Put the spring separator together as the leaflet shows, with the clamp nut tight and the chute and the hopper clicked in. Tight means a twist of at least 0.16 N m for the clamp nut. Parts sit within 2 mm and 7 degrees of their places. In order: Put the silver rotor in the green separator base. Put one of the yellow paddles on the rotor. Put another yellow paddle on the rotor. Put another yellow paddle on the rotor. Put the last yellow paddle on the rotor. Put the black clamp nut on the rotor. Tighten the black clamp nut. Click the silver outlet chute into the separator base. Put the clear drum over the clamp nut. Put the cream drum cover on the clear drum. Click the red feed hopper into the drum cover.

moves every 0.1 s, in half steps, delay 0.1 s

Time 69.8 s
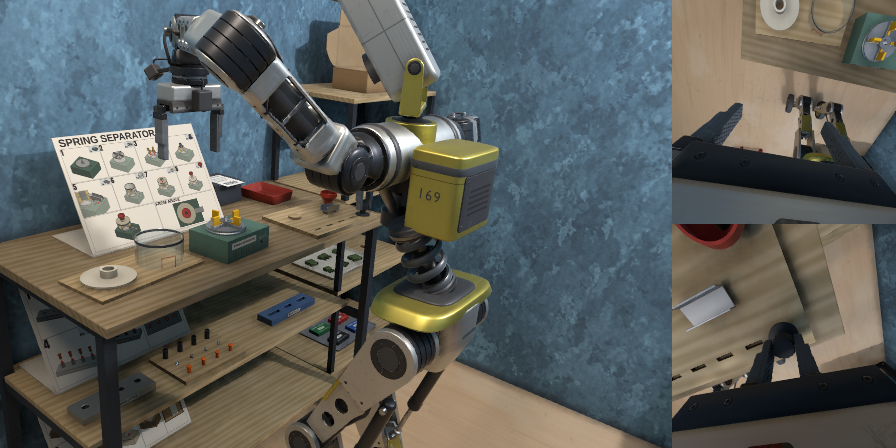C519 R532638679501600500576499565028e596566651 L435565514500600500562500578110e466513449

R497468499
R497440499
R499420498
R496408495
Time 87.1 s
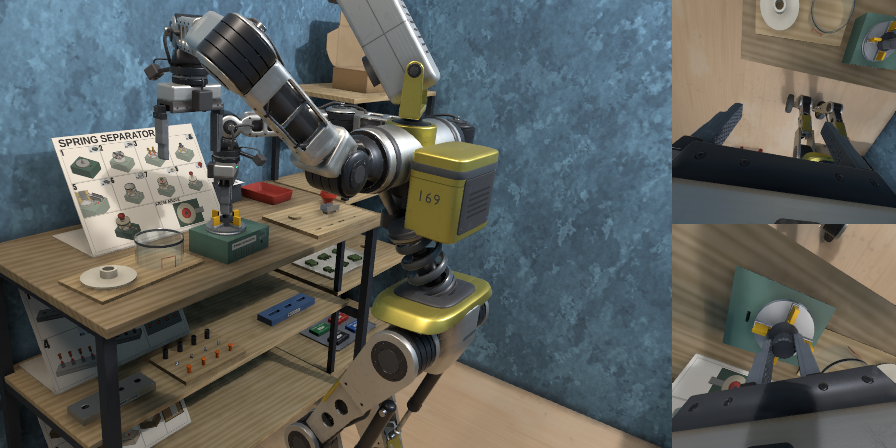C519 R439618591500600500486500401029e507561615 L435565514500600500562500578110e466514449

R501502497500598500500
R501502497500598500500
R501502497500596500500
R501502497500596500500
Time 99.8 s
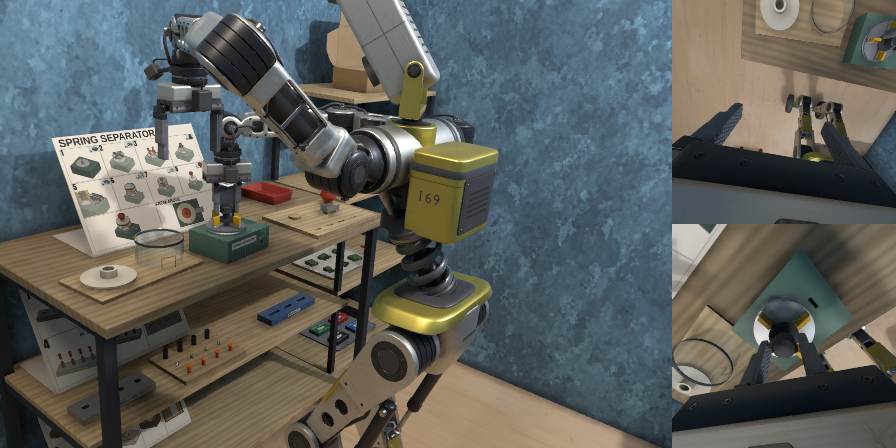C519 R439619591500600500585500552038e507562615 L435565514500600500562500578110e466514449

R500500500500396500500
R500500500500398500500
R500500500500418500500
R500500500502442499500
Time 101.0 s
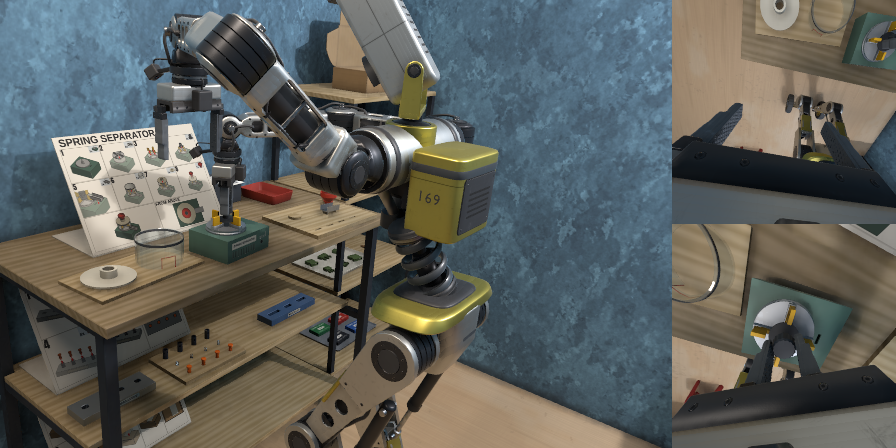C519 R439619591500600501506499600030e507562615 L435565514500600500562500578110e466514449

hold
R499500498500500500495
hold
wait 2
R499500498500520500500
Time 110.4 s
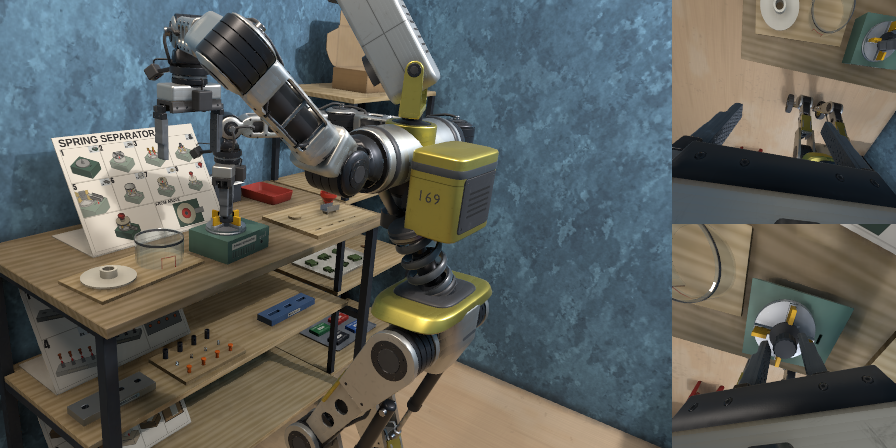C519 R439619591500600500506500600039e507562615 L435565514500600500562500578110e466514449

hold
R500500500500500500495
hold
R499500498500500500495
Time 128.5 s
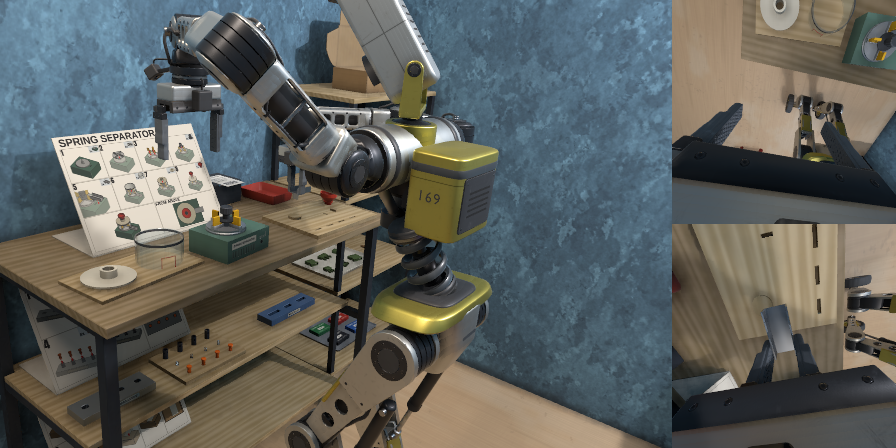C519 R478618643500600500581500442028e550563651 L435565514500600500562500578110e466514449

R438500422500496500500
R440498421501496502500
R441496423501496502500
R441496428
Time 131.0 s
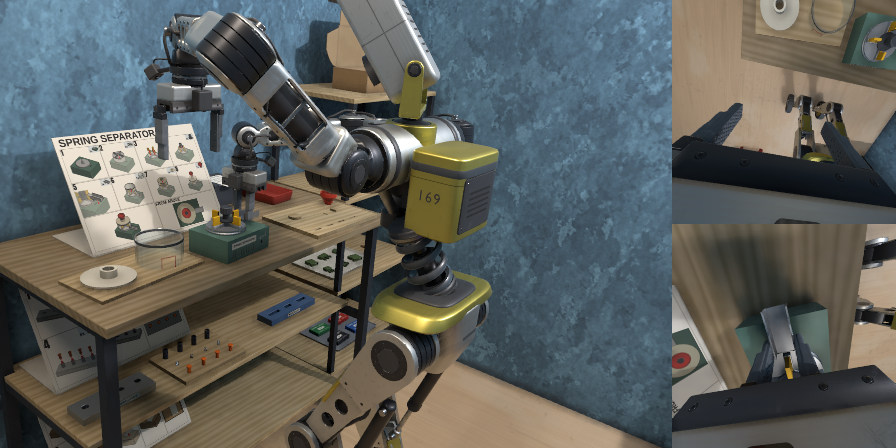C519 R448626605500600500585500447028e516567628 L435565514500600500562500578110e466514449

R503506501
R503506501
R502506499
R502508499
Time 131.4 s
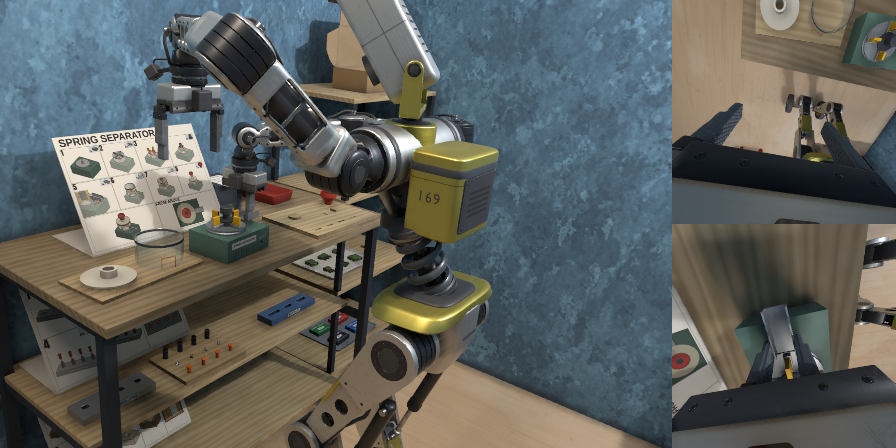C519 R448627605499600500585500447028e516568628 L435565514500600500562500578110e466514449

R503508501
R503508501
R501508502
hold
hold
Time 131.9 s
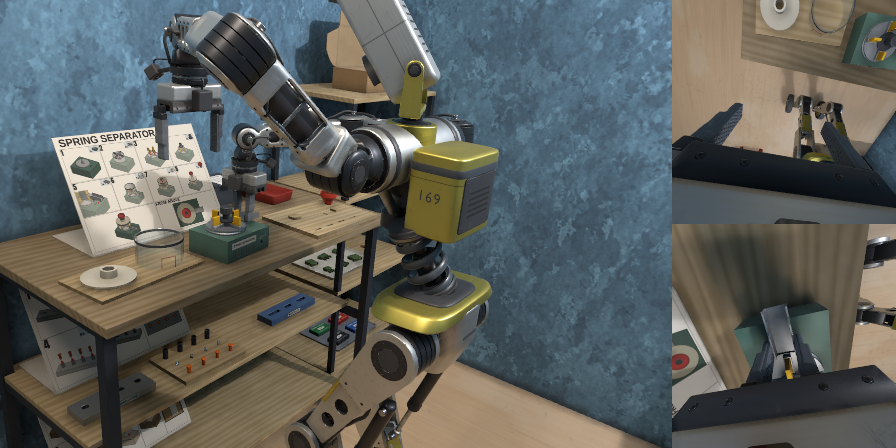C519 R448627605499600500585500447028e516568628 L435565514500600500562500578110e466514449

R501510502
R501512502
R501514502
R501514502
hold
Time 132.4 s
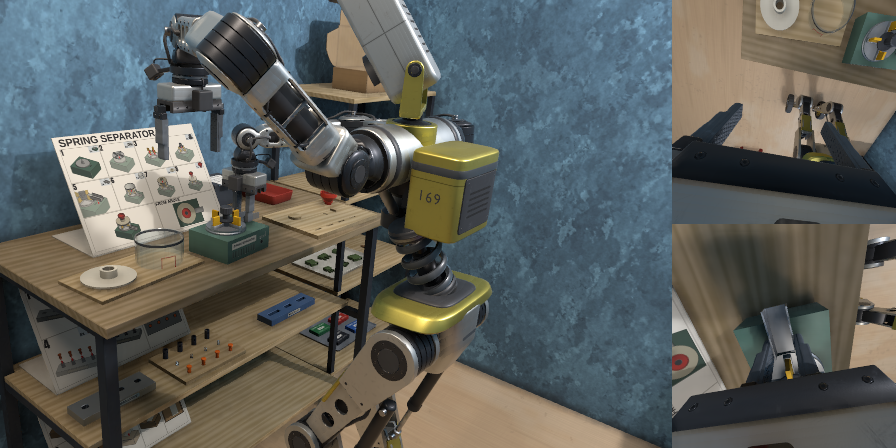C519 R447628605499600500585500447028e516568628 L435565514500600500562500578110e466514449

hold
hold
R503510501
R503512501
R503514501
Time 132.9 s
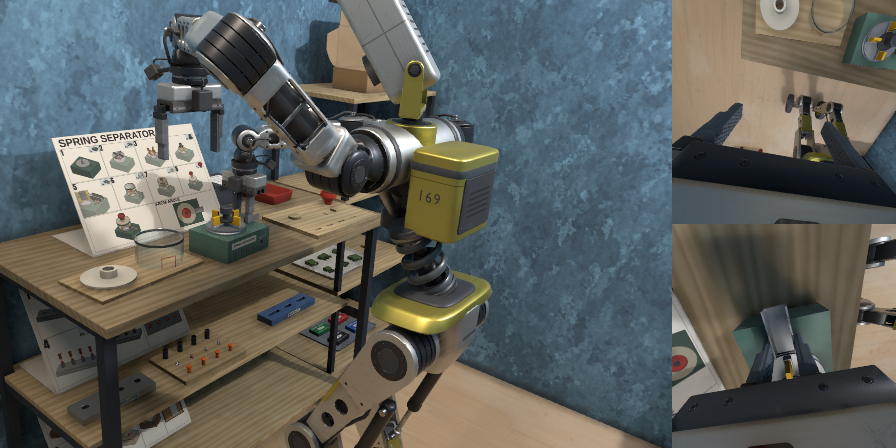C519 R447629605499600500585500447028e516568628 L435565514500600500562500578110e466514449

hold
R503514501
hold
hold
R503516501
hold
R501518502
R501520502
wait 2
R501514502
R501508502
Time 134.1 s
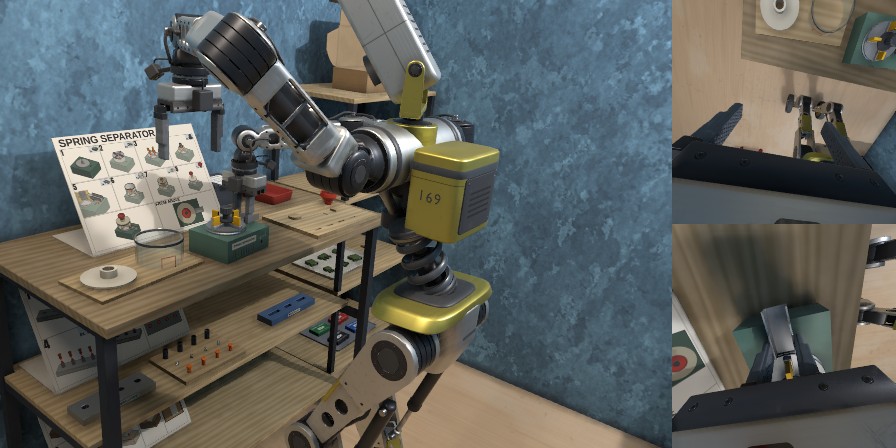C519 R447629605499600500585500447028e516569628 L435565514500600500562500578110e466514449

R501504502
R501500502
R501496502
R503494501
hold
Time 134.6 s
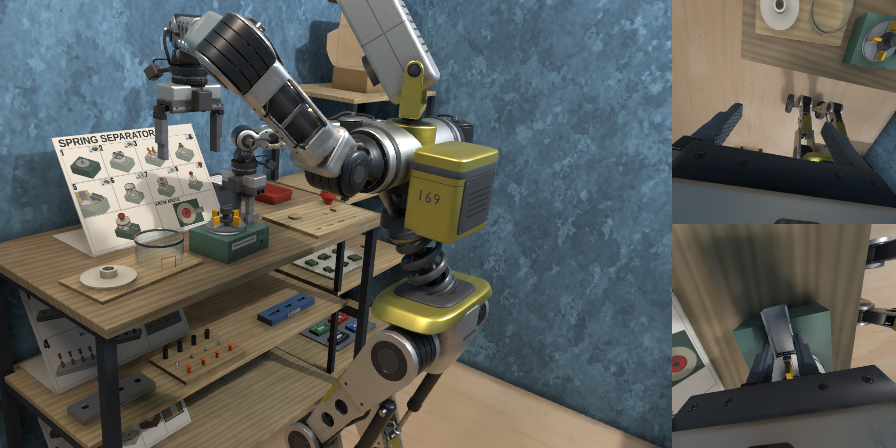C519 R447629605500600500585500447028e516568628 L435565514500600500562500578110e466514449

hold
R501496502500500500516
hold
R501490502
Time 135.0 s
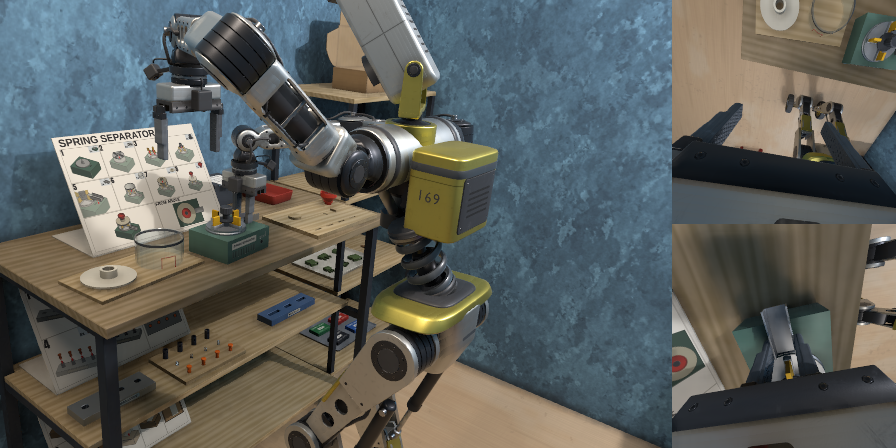C519 R448629605499600500585500447042e516568628 L435565514500600500562500578110e466514449

R500480500
R500464500
R503448501500500500505
R507432512
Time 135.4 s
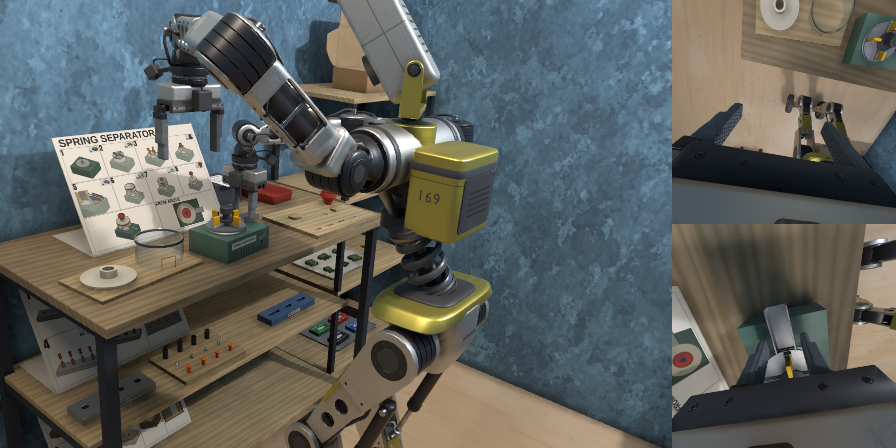C519 R448624605499600500585500447044e516566628 L435565514500600500562500578110e466514449

R514430527499500498505
R529454553
R543484575500502500503
R550500585
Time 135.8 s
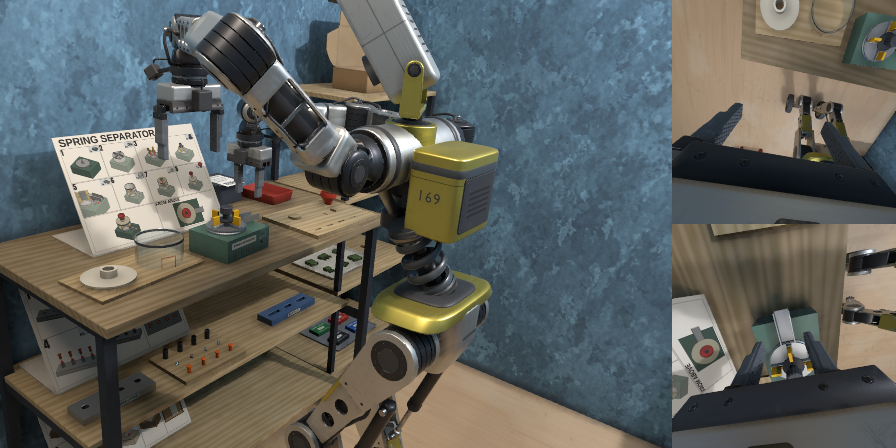C519 R451611611500600500585500447054e520560633 L435565514500600500562500578110e466514449

R552504586500502500503
R552506586
R551508587501500497503
R547508584
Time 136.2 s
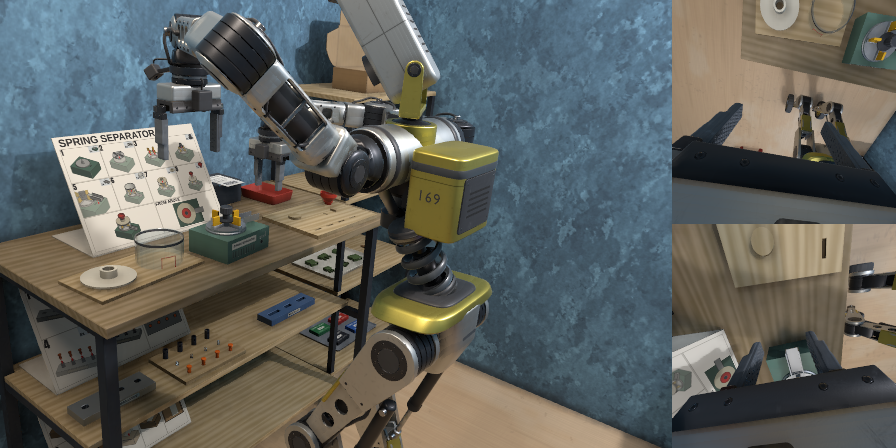C519 R464612632499600500584500446063e537560645 L435565514500600500562500578110e466514449

R548508582500502500503
R548504582
R548500582500502500503e548494521
R548500582
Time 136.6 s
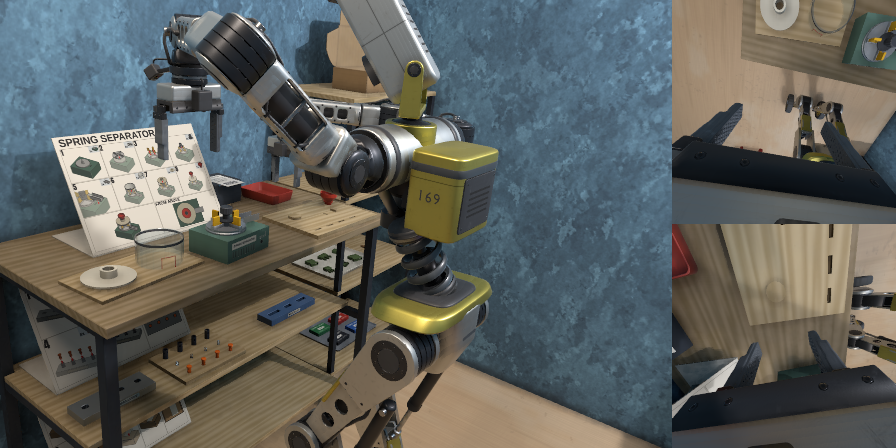C519 R473613648500600500584500445066e545561649 L435565514500600500562500578110e466514449

R547502584502502499503
R547504584
R549502583500500500503
R549500583
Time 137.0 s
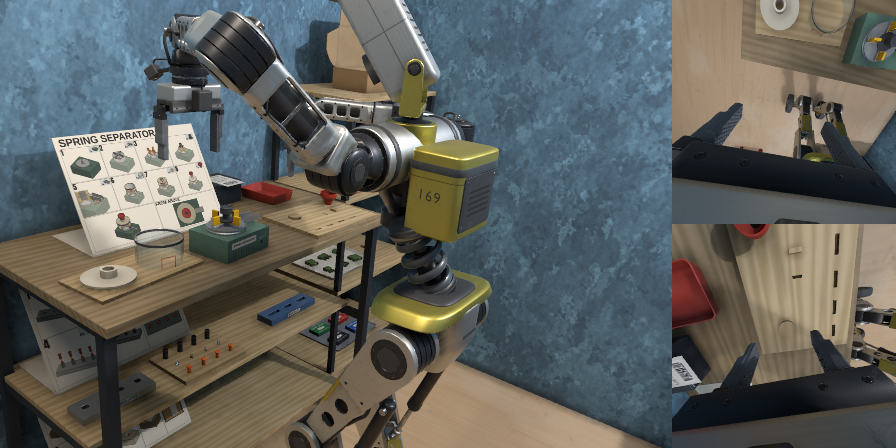C519 R483613666500600500583500445072e554560652 L435565514500600500562500578110e466513449

R547502584500502500503
R546504582
R547504580
R543510569
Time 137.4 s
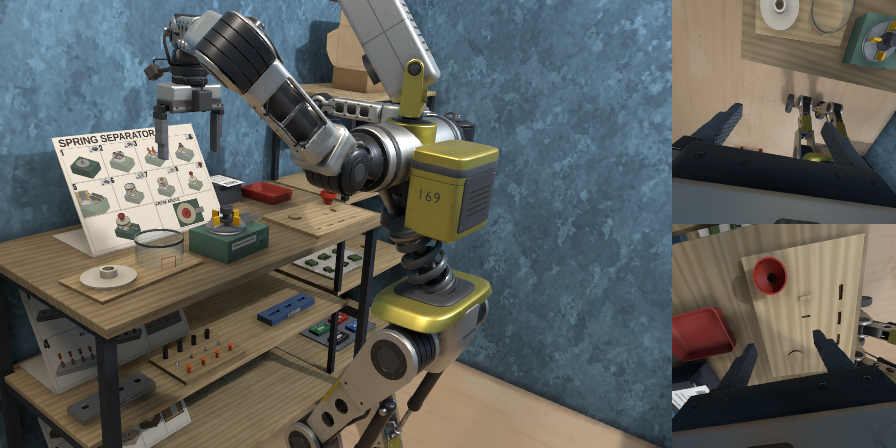C519 R495614687500600499583500444078e559561653 L435565514500600500562500578110e466513449

R535518555
R524530540
R516538528502502499504
R510532518
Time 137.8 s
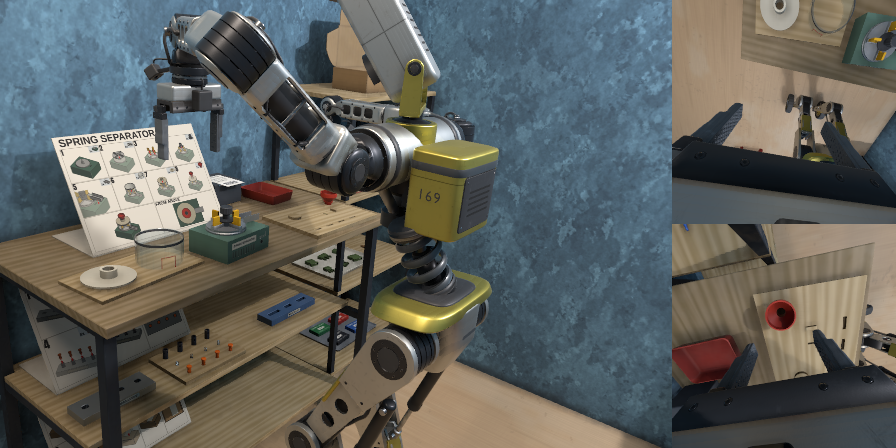C519 R502619698500600499583500444079e559563653 L435565514500600500562500578110e466513449

R505520511500500500497
R502510506
hold
hold
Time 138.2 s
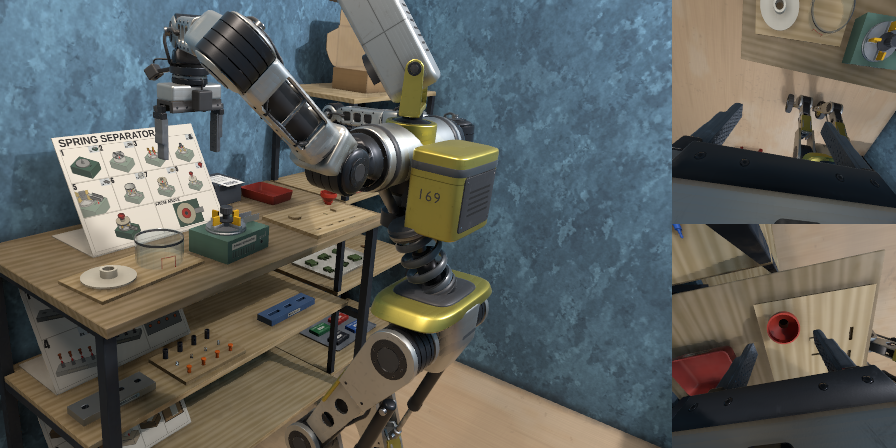C519 R503623700500600499583500444079e558564653 L435565514500600500562500578110e466513449

hold
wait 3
L496500495502500499500
L489502490504498500500
L484506483508496499500
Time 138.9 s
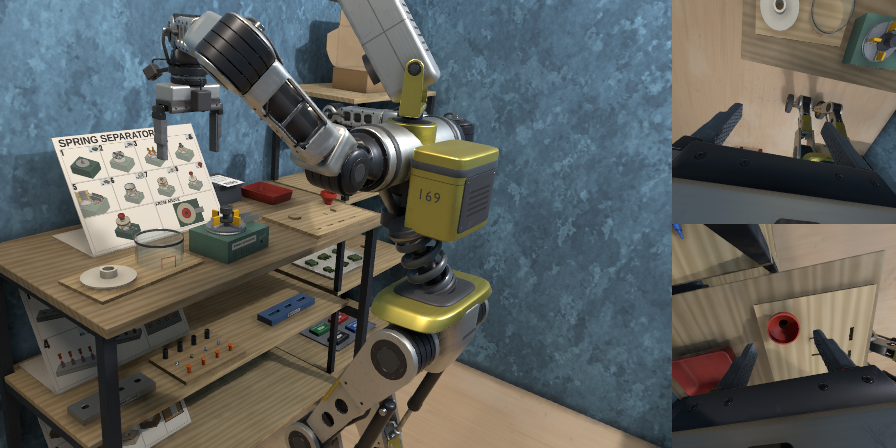C519 R503623700500600500583500444079e558564653 L434565513500600502562499579110e465515448

L479510476510496498500e504530474
L472514471512496497500
L469520470515496496500e498548466
L469530468517498495500
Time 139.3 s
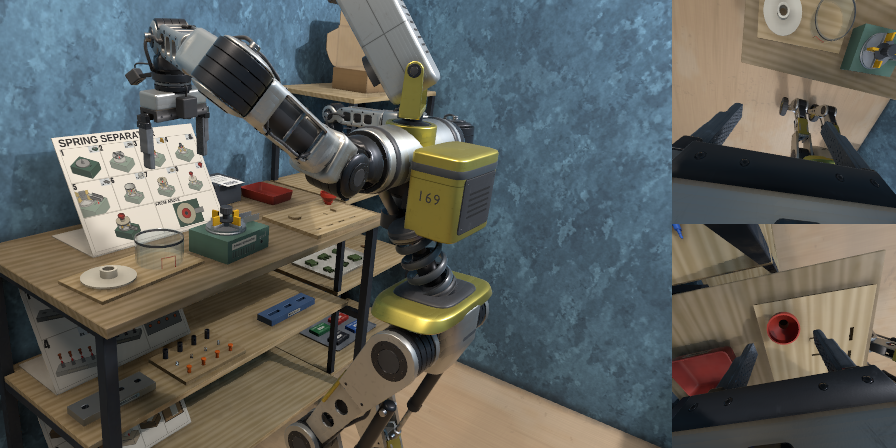C519 R503623700500600499583500444079e558565653 L429568508502600510559491580110e466521443

L468542470517500495500
L468552477518502492500
L470562487519506489500
L475570502519510489500e474588490
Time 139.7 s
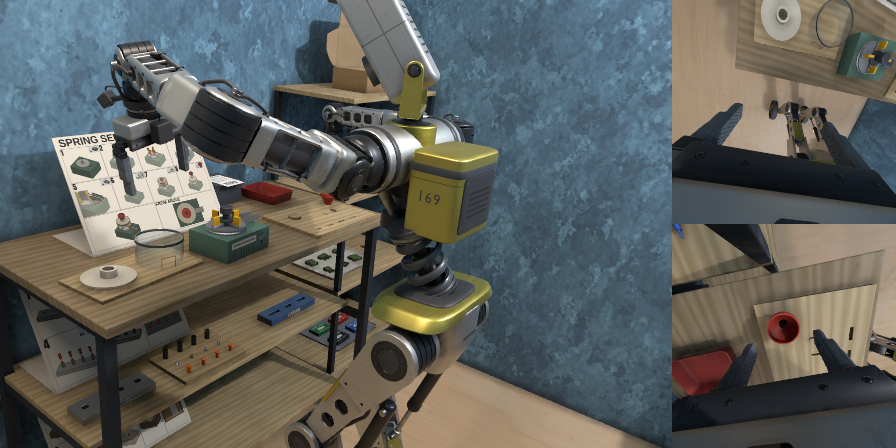C519 R503622700500600500583500444079e558565653 L421580502509596526559474576110e462540434

L480578519518514490500e466596502
Re500494500 L485582537516520491500
Re501492502 L491580554512528493500e453588531
L498578571511532495500e446592547
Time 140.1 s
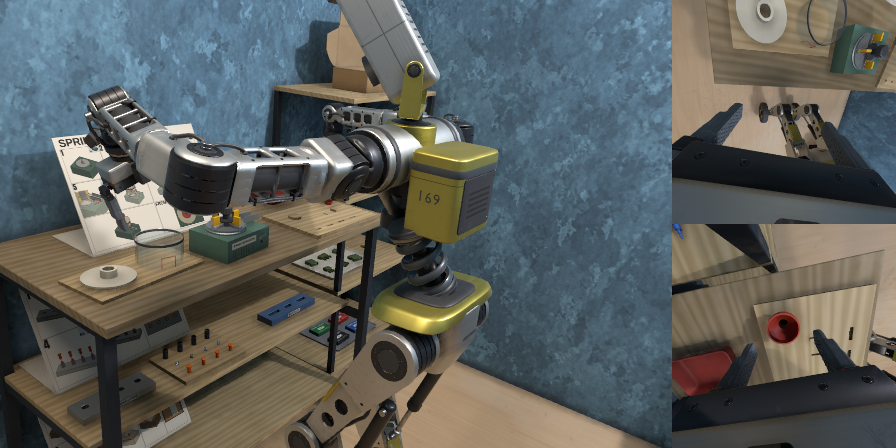C519 R503622700500600500583500444079e558564653 L418595508519592535566462565110e457554435

L500572585506534499500e445574561
L502564591502536506500e448552570
L503556592499538509500e450536576
L505550592497538512500e452524582
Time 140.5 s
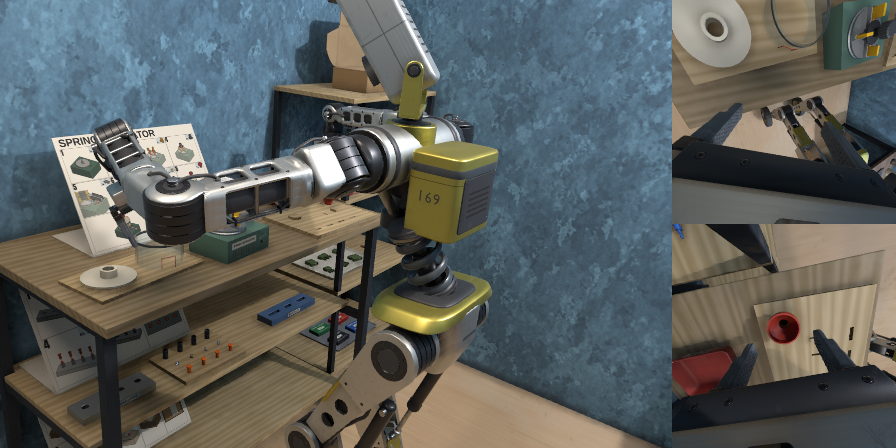C519 R503622700500600500583500444079e558564653 L418610527528591532581460543110e445571449

L506540589494538516500e456512584
L508530584491538519500e462500584
L504522575490536522500e468490583
L501514567488534523500e475482578
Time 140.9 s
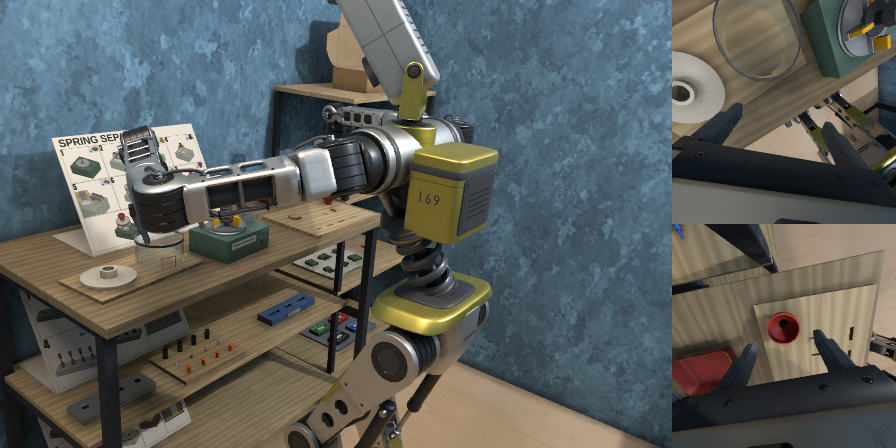C519 R503622700500600500583500444079e558565653 L420618546524595519594473519110e435574467

L499508559488532523500e481476571
L497504549490528522500e485476561
L496500541492524521500
L494498531491520519500e493478544
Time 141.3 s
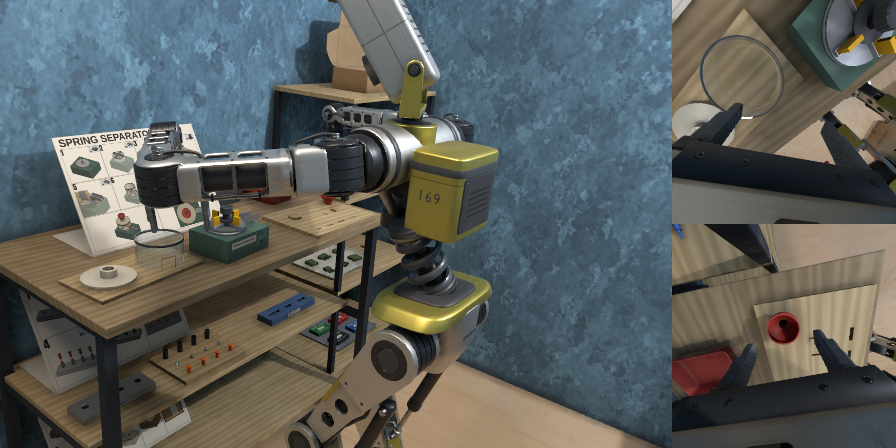C519 R503623700500600500583500444079e558564653 L419620558511599506599489498110e431569483

L495496524492516517500
L496496517496510511500
L498498510498506505500e499490513
L497500503499502503500
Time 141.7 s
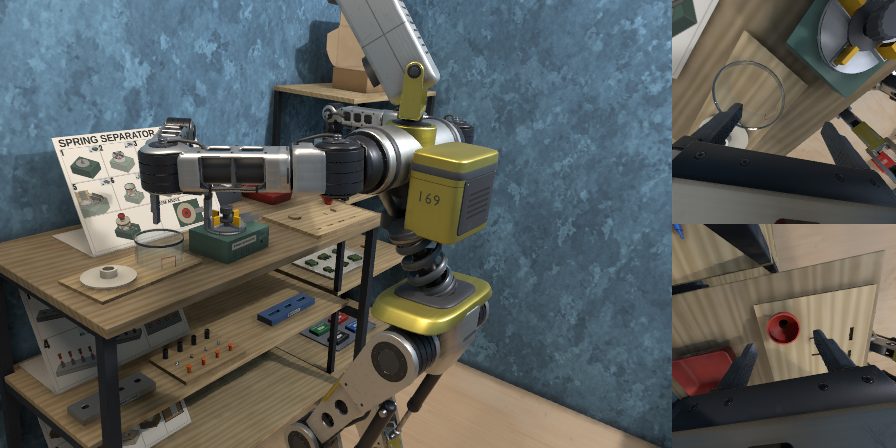C519 R503622700500600500583500444079e558564653 L418619563501600500599500487110e430565491

hold
hold
hold
L500500500500496500500
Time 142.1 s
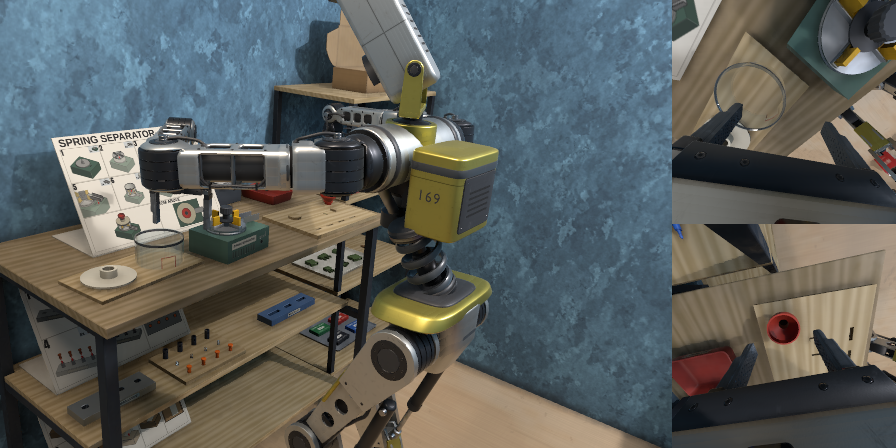C519 R503623700500600500583500444079e558564653 L418619563500600500599500487110e430565491

L498500501500490500495
L494502501500480500500
L492502501500472500497
L490504502500468500500
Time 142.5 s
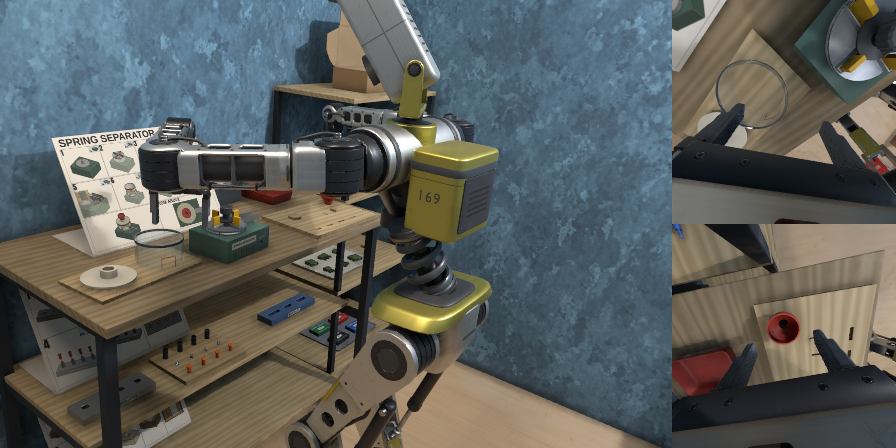C519 R503623700500600500583500444079e558564653 L417619563500600500600500501102e430565492

L489504500500466500497
L489502500500466500500
L489502500500466500496
L490502502500468500500
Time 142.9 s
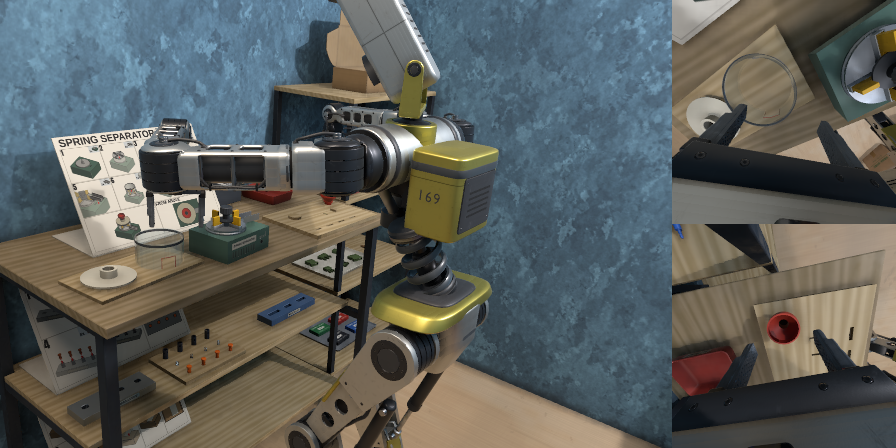C519 R503622700500600500583500444079e558564653 L415620563500600500596500527095e430566493

L490502502500468500496
L490502502500466500500
L491502504500466500497e500496504
L490504502500466500500
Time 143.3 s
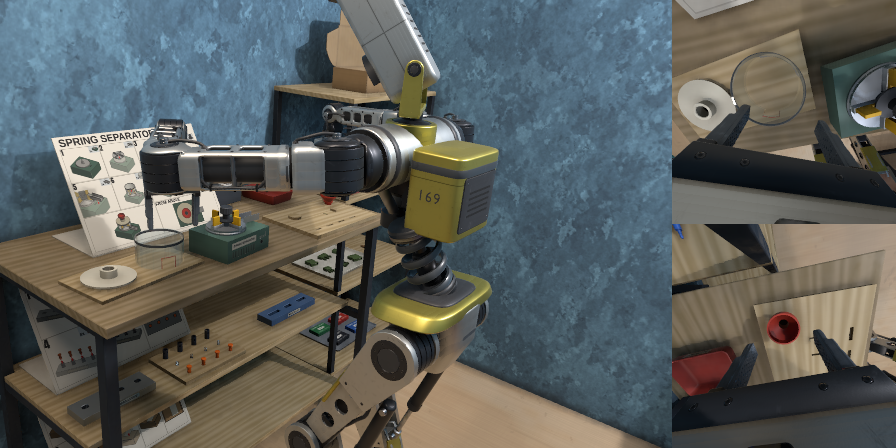C519 R503623700500600500583500444079e558564653 L412621564500600500586500550088e430566494

L489502500500466500496
L489502500500466500500
L490504502500468500496
L490504502500468500500
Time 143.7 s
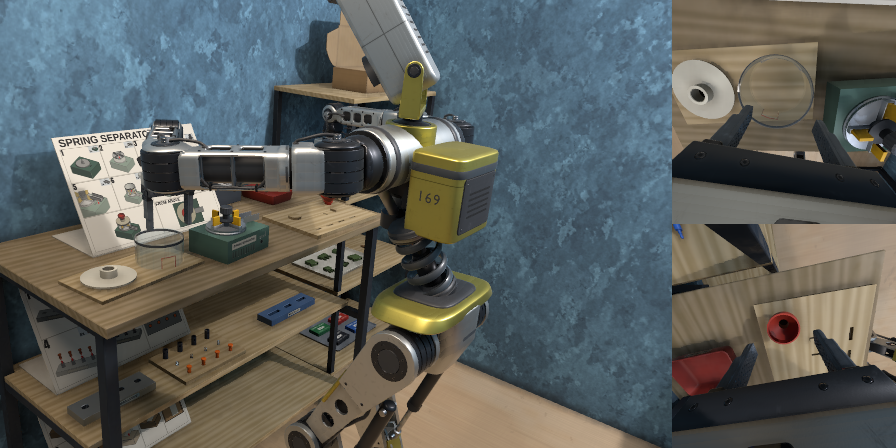C519 R503622700500600500583500444079e558565653 L410621564500600500573500568080e430566494

L490502502500466500497
L492502501500466500500
L490502502501466502496
L489502500501466502500
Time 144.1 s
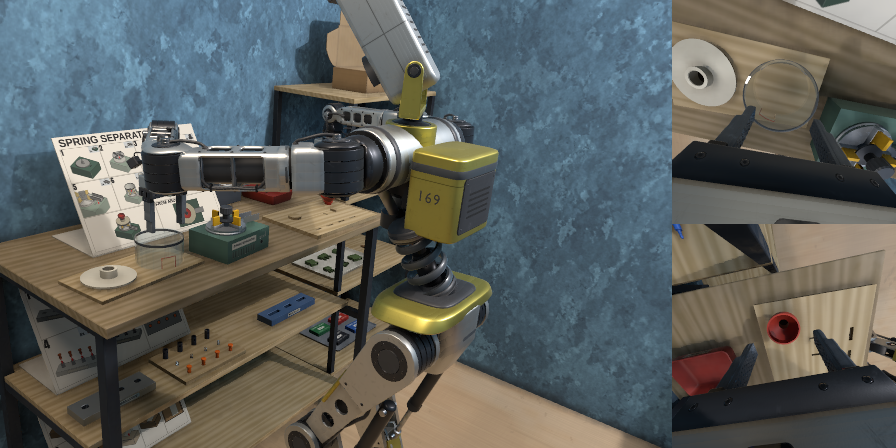C519 R503623700500600500583500444079e558565653 L408622564500600500553500585073e430567495

L489504500500468500497
L489504500500468500500e500496504
L490502502500466500496
L490502502500466500500
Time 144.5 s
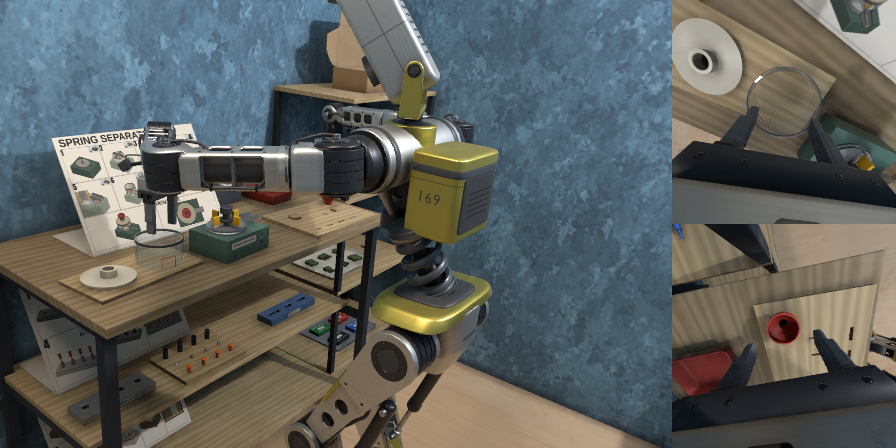C519 R503623700500600500583500444079e558565653 L406622564500600500527500596066e430567496

L490504502500466500496
L489504500500466500500
L490502502500466500497
L490502502500466500500
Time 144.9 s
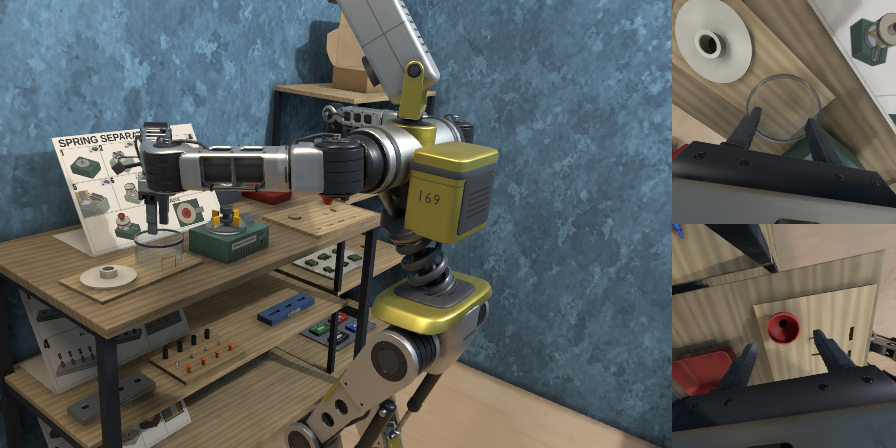C519 R503623700500600500583500444079e558565653 L404623565500600500504500600059e430568497

L490502502500468500496
L489502500500468500500
L489502500500466500497
L489502500500466500500
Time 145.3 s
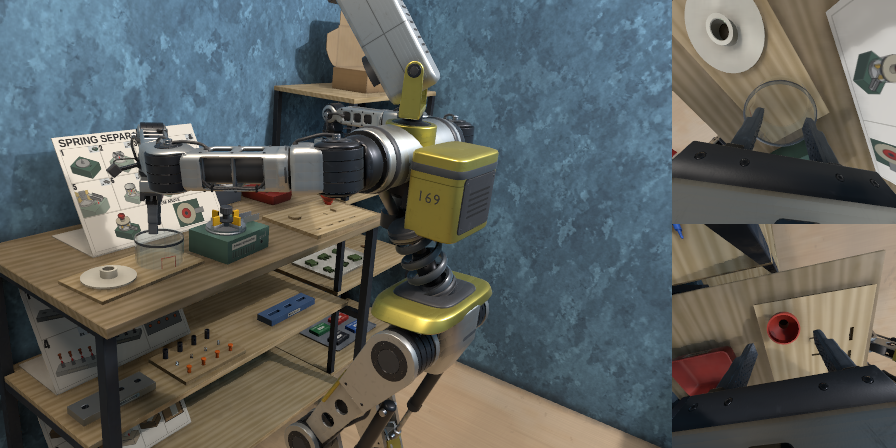C519 R503623700500600500583500444079e558565653 L401623565500600500479500598052e430568499

L490504502500466500496e501494506
L490504502501466502500
L490502502501468502496
L492504501500468500500
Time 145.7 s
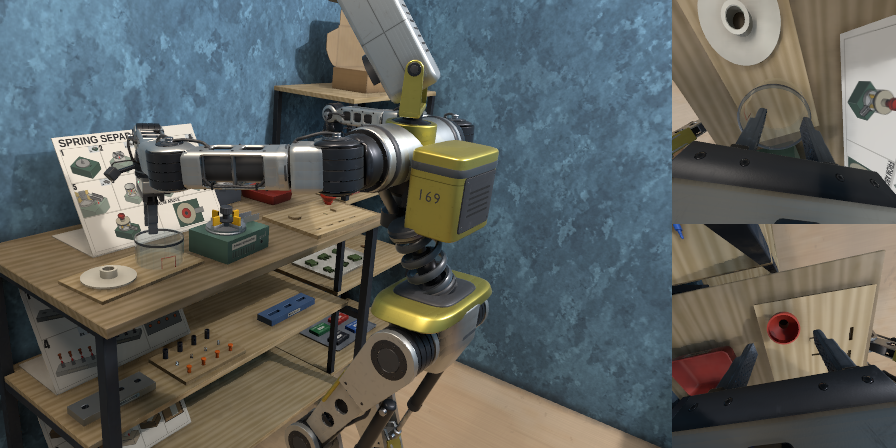C519 R503623700500600500583500444079e558564653 L399624565500600500452500588044e430568500

L490502502500466500497
L489502500500466500500
L491502499500466500496
L491504499500466500500
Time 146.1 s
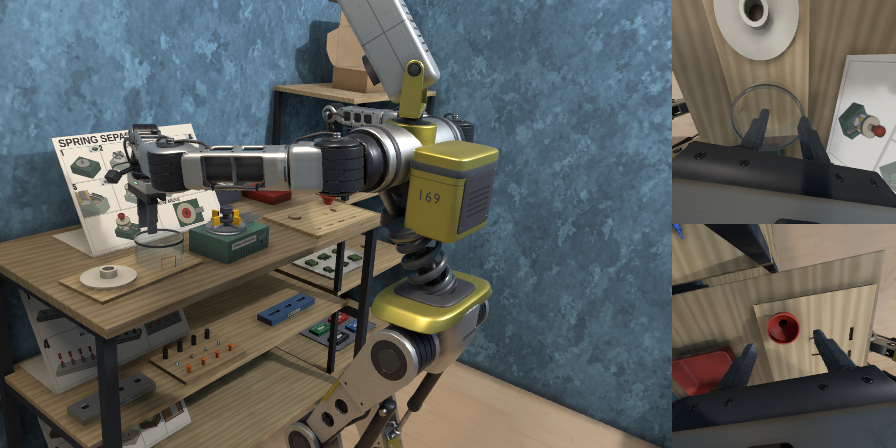C519 R503623700500600500583500444079e558564653 L397625565500600500434500575037e430568501

L490502502500468500496
L490502502500468500500
L490502502500466500497
L492502501500466500500
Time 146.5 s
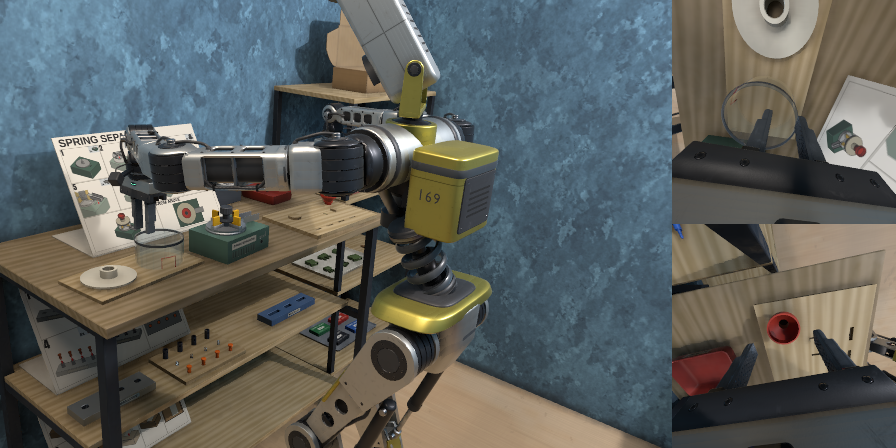C519 R503623700500600500583500444079e558564653 L395625566500600500417500556030e431569503

L494502501500466500496
L496502500500466500500
L496502500500466500497e500494500
L496502500500468500500
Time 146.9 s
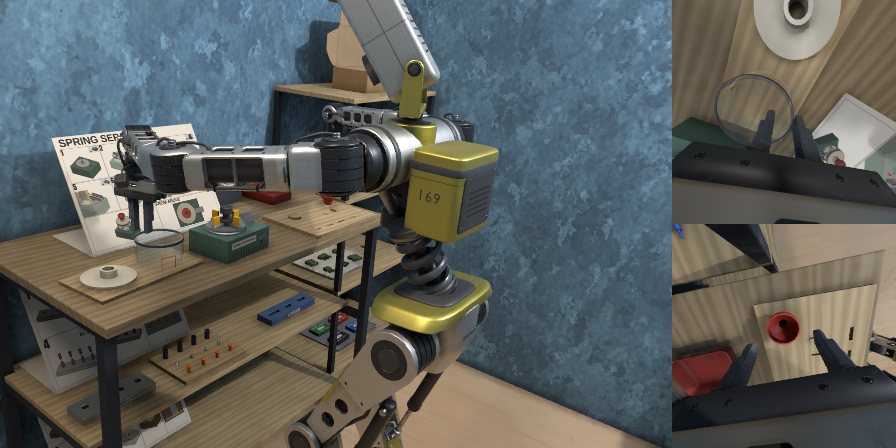C519 R503623700500600500583500444079e558564653 L394626566501600500405501532023e431570504

L496502500500470500500
L492508501501478502500
L487516501
L490522502500498500500
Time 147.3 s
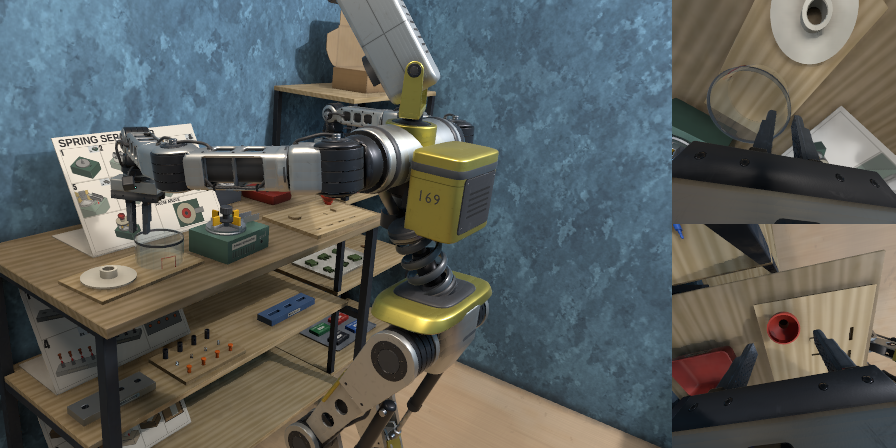C519 R503622700500600500583500444079e558565653 L392628566500600500401500513023e431570505

L497524503500500500497
L499526503500500500500
L498524501
L500518500
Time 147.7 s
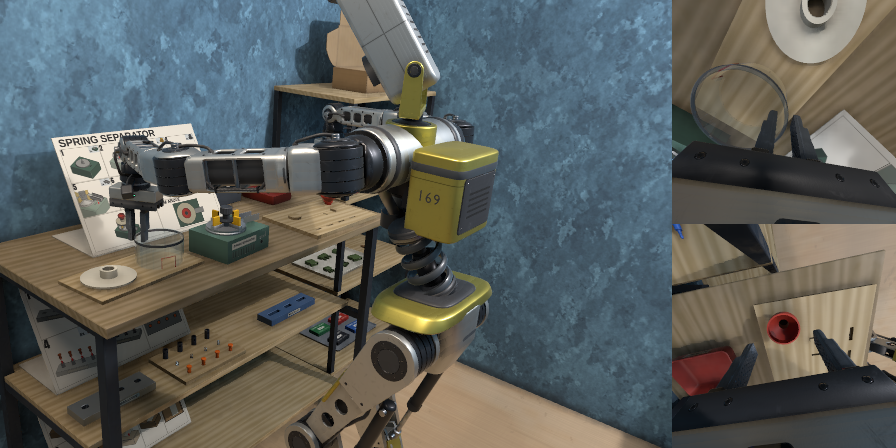C519 R503623700500600500583500444079e558565653 L391633566500600500401500513020e432572507

L500512500
hold
hold
L500500500500500500480
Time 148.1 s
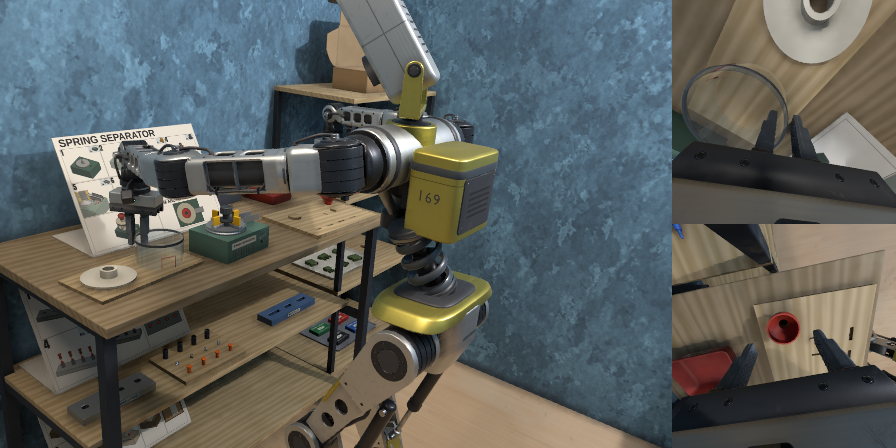C519 R503623700500600500583500444079e558565653 L391635566500600500401500513020e432573507

hold
hold
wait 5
L500496500
L500492500
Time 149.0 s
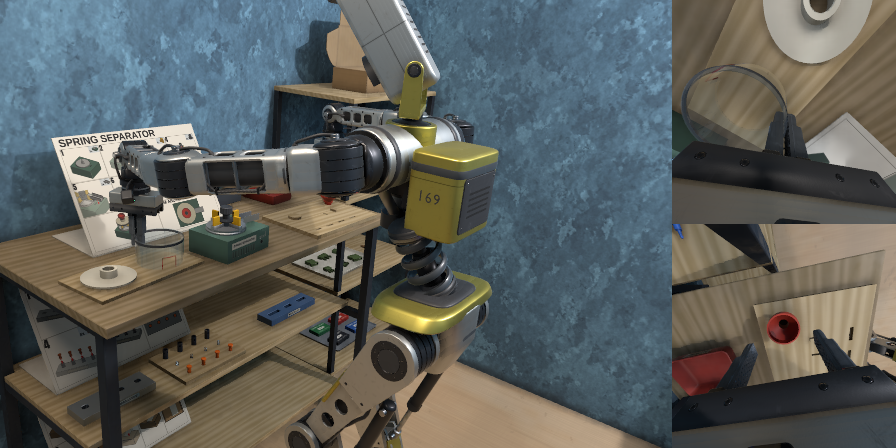C519 R503623700500600500583500444079e558565653 L391635566500600500401500513004e432573507

L499484503500508500500
L501476506500518500500
L504472514500528500500
L505470517500534500500
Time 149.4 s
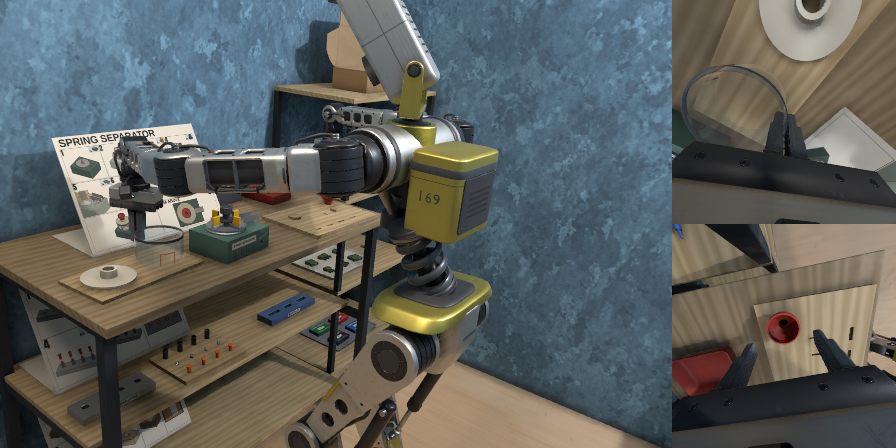C519 R503623700500600500583500444079e558565653 L391631567500600500402500522004e432571508

L508470518499536498500
L507470517499538498500
L507470517500538500500
L508470514500538500500
